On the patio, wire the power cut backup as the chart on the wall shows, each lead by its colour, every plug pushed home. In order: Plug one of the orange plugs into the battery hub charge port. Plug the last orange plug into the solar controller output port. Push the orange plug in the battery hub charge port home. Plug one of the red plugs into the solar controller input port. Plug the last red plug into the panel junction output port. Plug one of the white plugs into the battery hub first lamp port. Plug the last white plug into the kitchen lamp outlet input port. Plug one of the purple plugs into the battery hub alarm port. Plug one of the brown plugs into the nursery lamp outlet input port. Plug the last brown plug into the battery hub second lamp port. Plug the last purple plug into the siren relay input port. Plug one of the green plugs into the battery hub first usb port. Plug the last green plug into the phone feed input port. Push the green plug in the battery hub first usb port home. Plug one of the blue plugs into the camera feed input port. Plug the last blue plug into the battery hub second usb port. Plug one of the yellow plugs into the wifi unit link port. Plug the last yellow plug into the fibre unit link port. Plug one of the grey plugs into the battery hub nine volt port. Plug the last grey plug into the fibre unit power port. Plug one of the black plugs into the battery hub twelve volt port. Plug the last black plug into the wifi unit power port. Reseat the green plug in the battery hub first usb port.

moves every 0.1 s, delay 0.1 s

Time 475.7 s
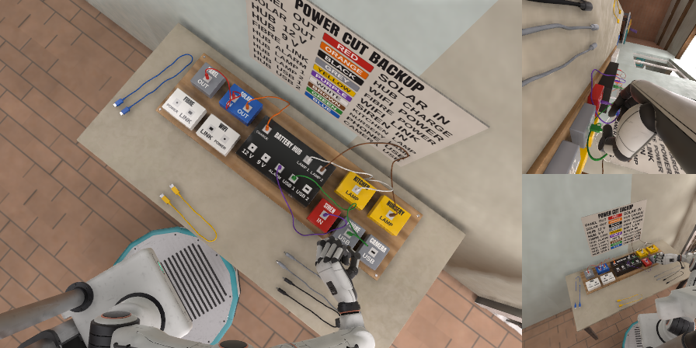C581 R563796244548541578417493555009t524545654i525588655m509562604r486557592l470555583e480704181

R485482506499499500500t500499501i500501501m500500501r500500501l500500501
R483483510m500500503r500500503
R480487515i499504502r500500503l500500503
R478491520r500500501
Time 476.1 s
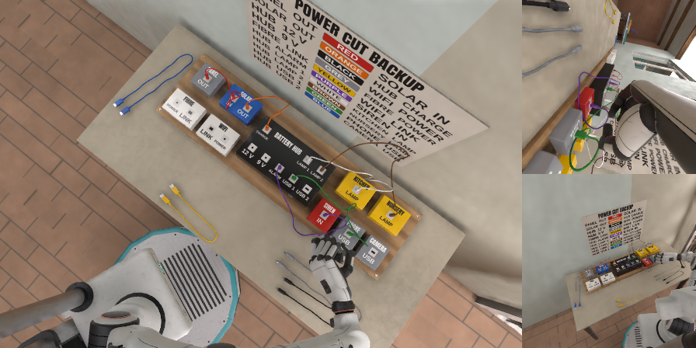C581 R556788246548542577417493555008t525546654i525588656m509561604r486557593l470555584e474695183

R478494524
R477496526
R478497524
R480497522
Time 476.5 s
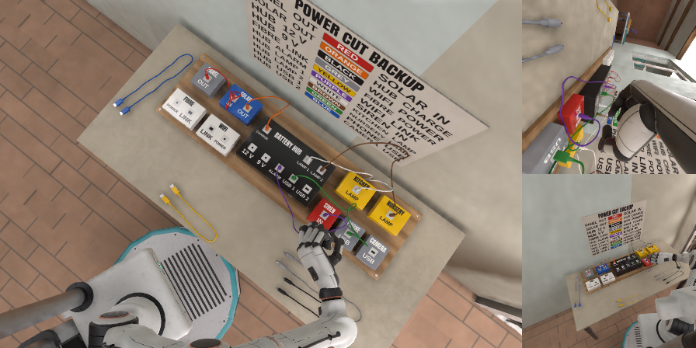C581 R547784256547542577417493555010t524544655i525589657m509562605r486557594l470556584e468687188

R480498522
R480499523
R478498525
R478498525
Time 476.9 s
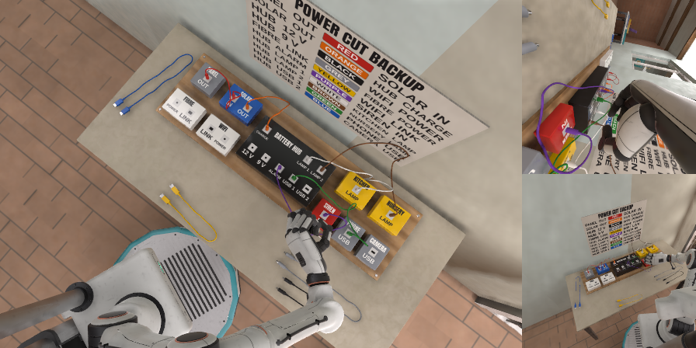C581 R538783266547542577417493555010t524544655i525589657m509562605r486557594l470556584e463682192

R478499525
R479501525
R482502525
R485505523
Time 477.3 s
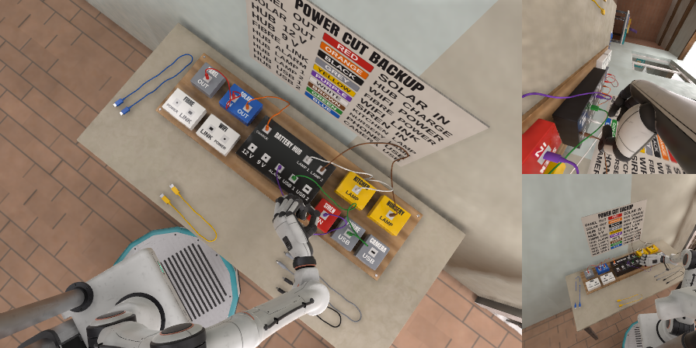C581 R529782278547542577417493555010t524544655i525589657m509562605r486557594l470556584e458678197

R487508523
R489511524
R493515524
R497518521
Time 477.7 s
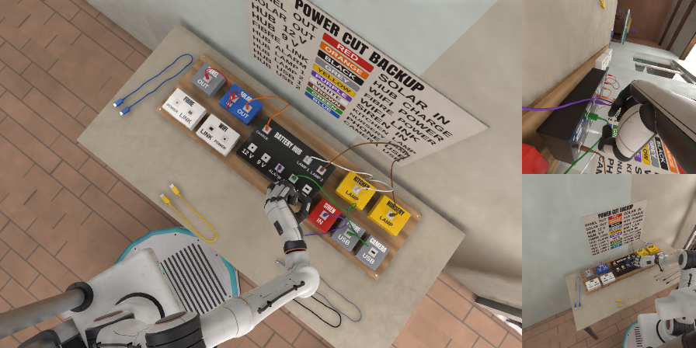C581 R523785288547542577416493555010t524544655i525589657m509562605r486557594l470556584e457679203

R501520516
R503516511
R503511506
R502507502
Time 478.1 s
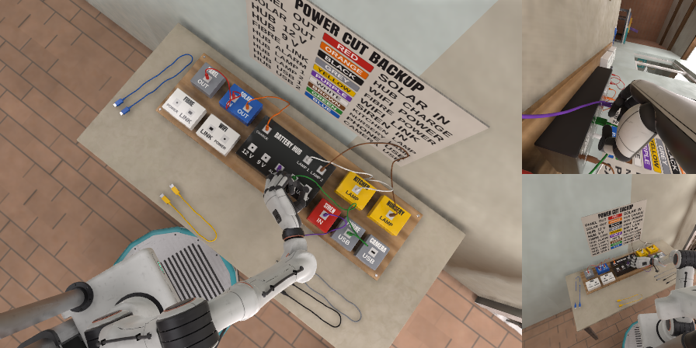C581 R523792296547542578416493554010t524544655i525589657m509562605r486557594l470556584e461684208

hold
hold
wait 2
R500502501
R502502503
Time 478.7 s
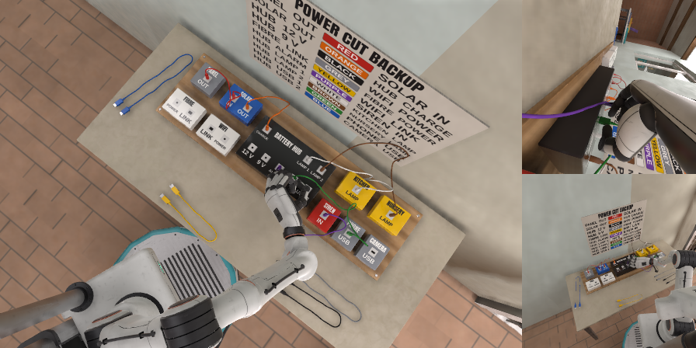C581 R524794297547542578416493554010t524544655i525589657m509562605r486557594l470556584e462685208

R502502503
R502502502
R501502501
Ri500499499
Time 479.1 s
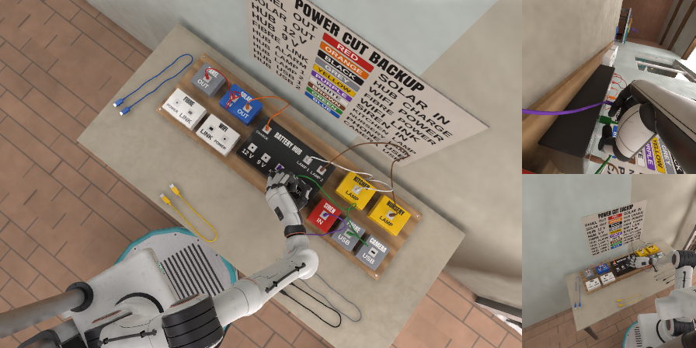C581 R525794298547542578416493554010t524544655i525589657m509562605r486557594l470556584e463686209

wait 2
Rt500503500i500498500
Rt500505500i500496501
hold
Rt500503500i501495500
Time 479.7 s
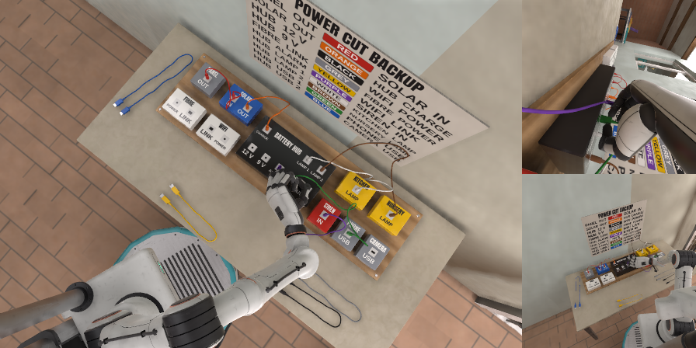C581 R525794298547542578416493554006t524547655i525587656m509562605r486557594l470556584e463686209

Rt500503500i501495500
Rt500498500i501495500
Rt501504498i501494497m500500499r500500499l500500499
Rt501512494i502488493m500500496r500500496l500500496
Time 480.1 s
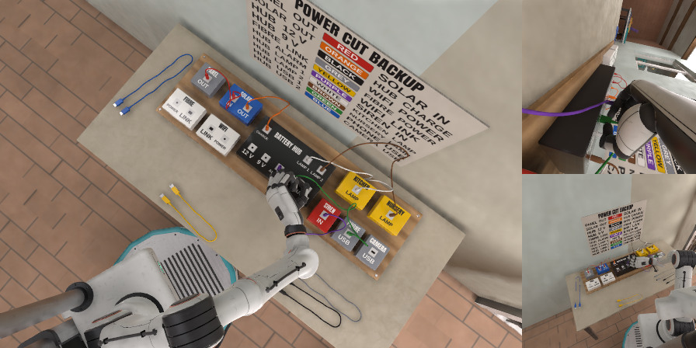C581 R525794298547542578416493554002t524549655i526583658m509562605r486557594l470556584e463686209

Rt502518492i503484491m500500495l501500496
Rt502516493m500500495r500500496l501501496
Rm500500496r500500496l501501496
Rm500500496r500500496
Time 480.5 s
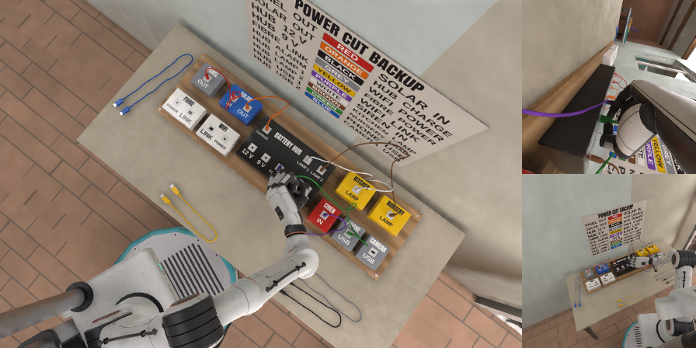C581 R525794298547542578416493554000t525551654i527582656m509562600r486557589l470556580e463686209

Rm500500496r500501496l500501497
Ri502484492m500500496r500501496l500501497
Rm500500496r500501496l500501497
Rt502515493m500500496r499501496l500501497
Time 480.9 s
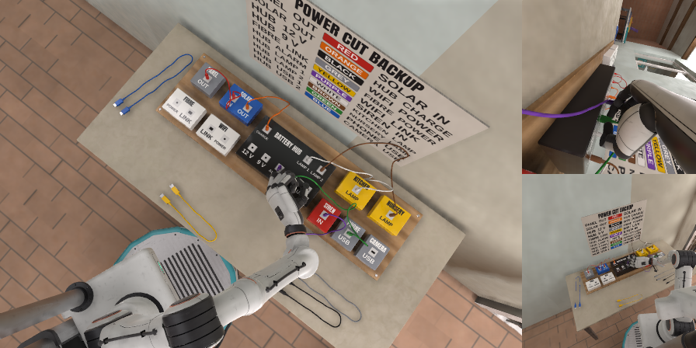C581 R525794298547542578416493554000t525551654i526582656m509562594r486558584l470558576e463686209

hold
Rm500502498r499502498l500501498
R500500500
R500499500
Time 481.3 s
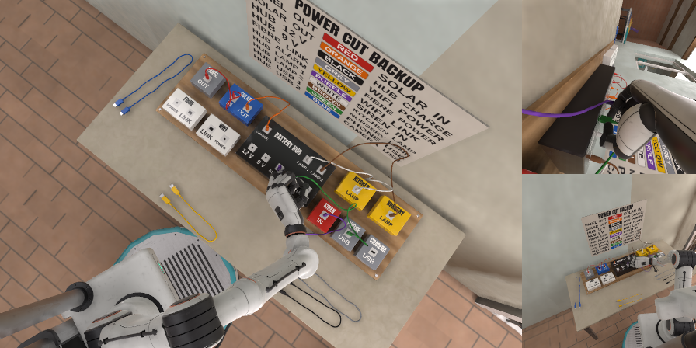C581 R525794298547542578416493554000t524551654i526582657m509563590r486559580l469559572e463686209

R499498500m500500499r500502499
R499497500
hold
R500499499
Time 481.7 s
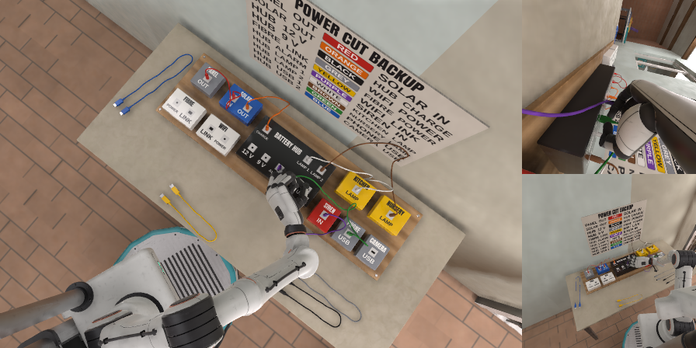C581 R525794298547542578416493554000t525551654i526581657m509564589r486561579l469559572e463686209

hold
hold
R499499500
hold
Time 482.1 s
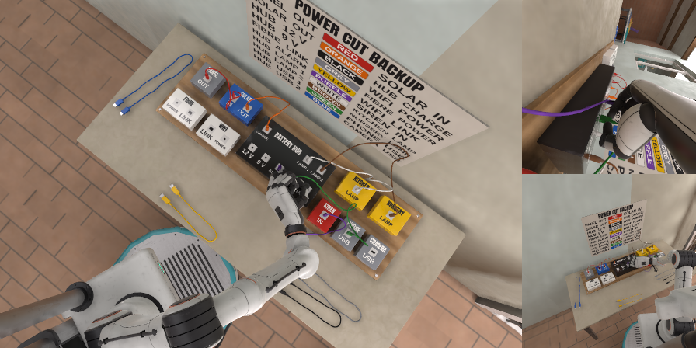C581 R525794298547542578416493554000t525551654i526581657m509564589r486561579l469559572e463686209

hold
hold
R499501499
R499504499
R499507499
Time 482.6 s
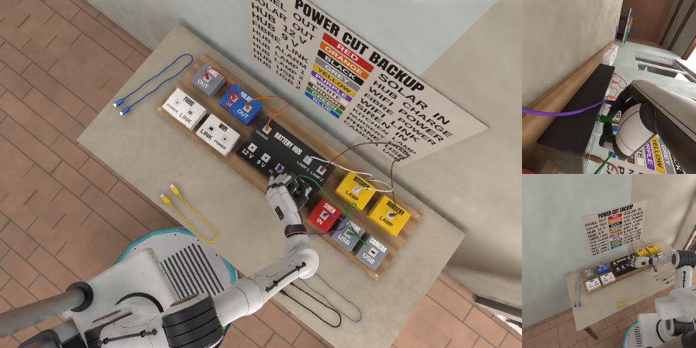C581 R525794298547541578416493554000t525551654i526581657m509564589r486561579l469559572e463686209

R499509499
R499510499
hold
hold
hold
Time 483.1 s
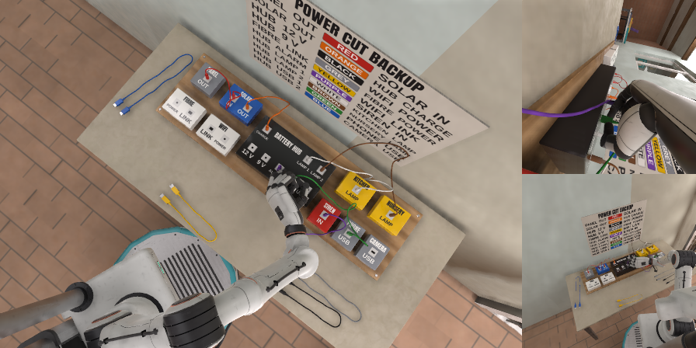C581 R525795298547542578416493554000t523551654i526582657m509564589r486561579l469559572e463686209

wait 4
R500501500t503513494i503486492m500500501r500500501l500500501
Rt502505497i501494496m500499507r500498506l501500504
Rt501496500i500504499m500497511r500496512l501499507
Rt500493501i499508500m500500509r500499508l501497506
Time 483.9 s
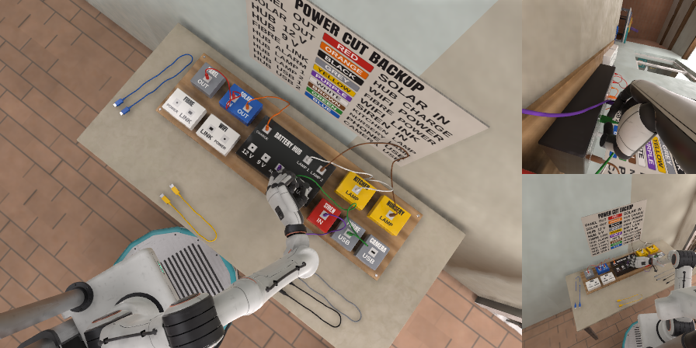C581 R525795298547542578416493554000t524551654i526582656m509563591r486560581l469559573e463686209

Rt500492502i499508501m500500505r500500503l500498504
Rt500495501i499506501m500500503r500500503l500500504
Rt500499500m499500503r500500503l500500502
Rm499500503r500500503l500500502
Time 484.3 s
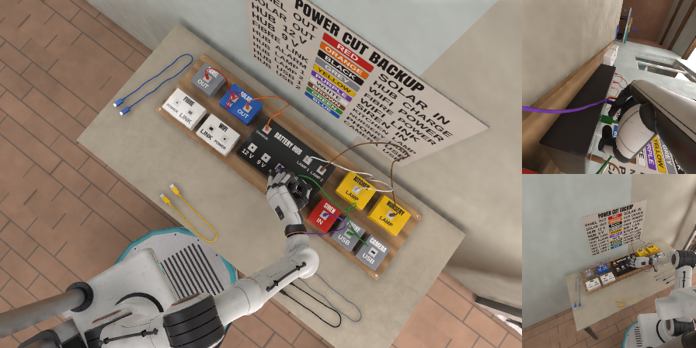C581 R525795298547542578416493554012t524543655i525591657m509562601r486558590l469557581e463686209

R499502499m500500503r500499502l500499502
R498503499m500500503
R497502498l501499501
R497500497l501499501
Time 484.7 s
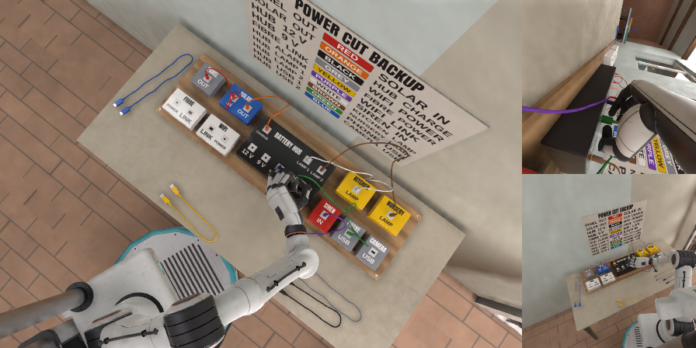C581 R525795298547542578416493554012t524543655i525592657m509561605r486557594l469556583e463686209

R496498495i500499499
R494497493
R492496491i500498499
R491496489i500498500
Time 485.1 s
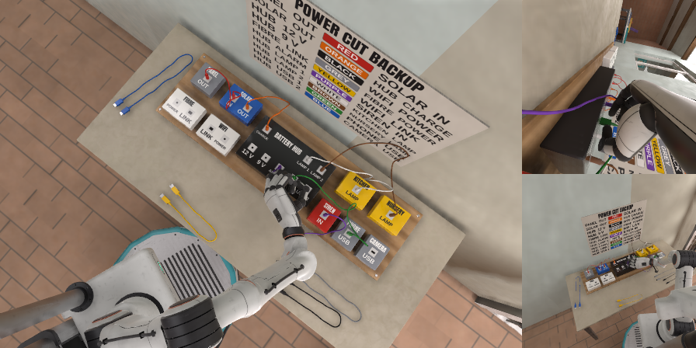C581 R523794296547542578416493554012t524543655i525591656m509561605r486557594l470555584e462685208

R491494487
R490493487
R492494490
hold
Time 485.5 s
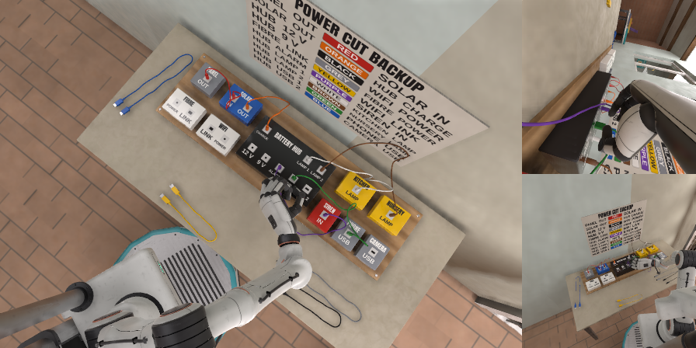C581 R519791291547542578416493554011t524543655i525590656m509561605r486557594l470555584e459681205

hold
R500501500
hold
R498498499t500501500
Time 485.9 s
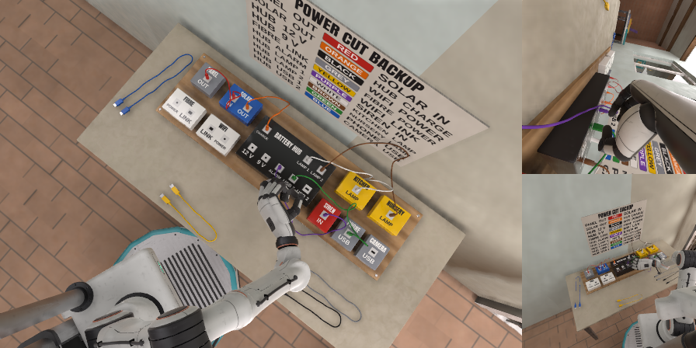C581 R518790290547542578416493554011t524543655i525590656m509561605r486557594l470555584e458680204

R495494499500500501500t501503499i501496499m500500498r500500498l500500498
R490488498499501502500t500501500i500499500m500501500r499500500l501500500
R485483498498501503500t500503499i500497499m500500498r500500498l500500499
R478480501498500505500t500499501i500501501m500500501r500500501l500500501
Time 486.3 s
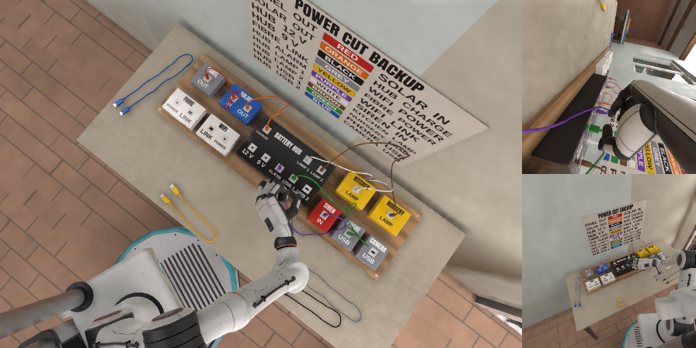C581 R516787289547543577417492555008t525545654i525588656m509562604r486557593l470555583e455677203

R471480507497498508500l500500501
R466484513496497510500
R464489520495496511500t500499500
R464493523494495511500
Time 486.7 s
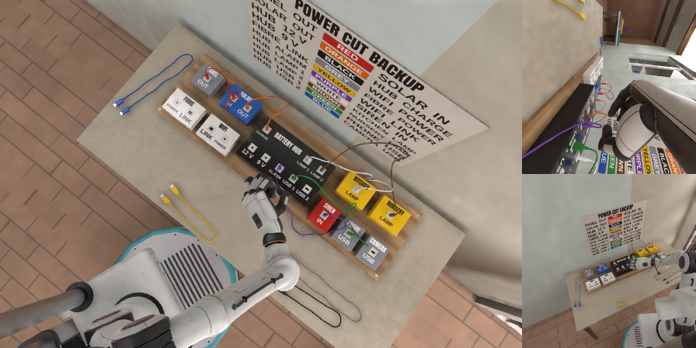C581 R504779292541552575417486554009t524545655i525589657m509561605r486557594l470555584e444670202

R466495522494495510500
R466495521494495510500
R463496523494494511500
R461496525493494511500
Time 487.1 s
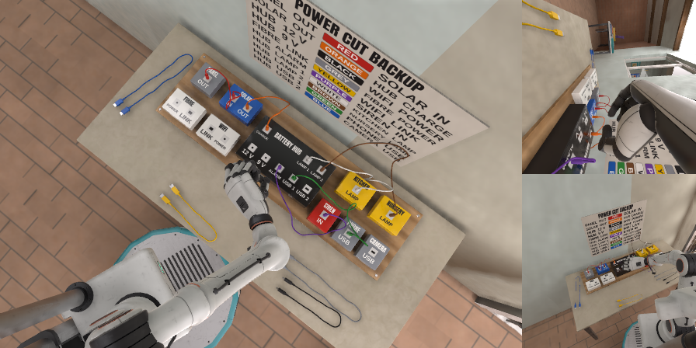C581 R488777302527564572417478551010t524544655i525589657m509561605r486557594l470555584e437667206

R461498526492495510500
R462499525492496510500
R464502522492496510500
R464503521491496510500
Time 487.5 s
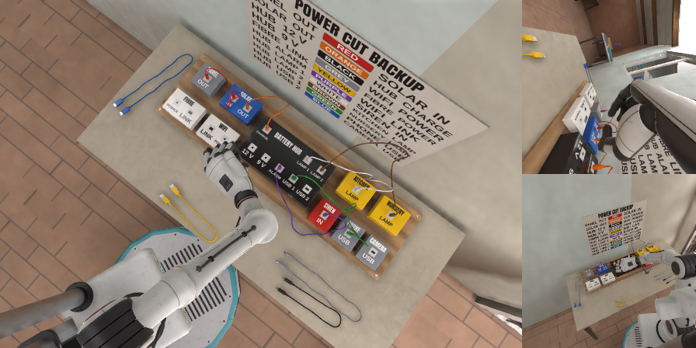C581 R471776312512576564417472549010t524544655i525589657m509561605r486557594l470555584e433666210

R461505521490497510500
R459506522490498510500
R458506522490498509500
R460506522489498508500
